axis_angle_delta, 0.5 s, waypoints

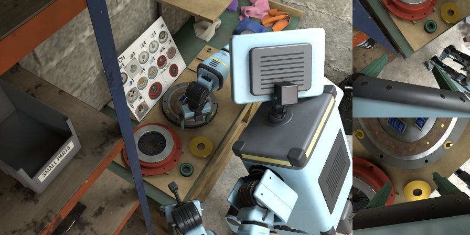R 442 37 90, 0 0 -100, -64 -77 0, 102. L 288 398 154, 33 -35 -88, -72 -70 0, 110. Base. Camera 89 724 1237, 31 -48 -82, -84 -55 0

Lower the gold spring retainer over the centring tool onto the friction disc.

right position: -6.4 4.8 -3.0; rotation: 0.00 0.00 1.00 19.4; gripper: 10.8
left position: 0.0 0.0 0.0
base: 0.0 0.0 0.0
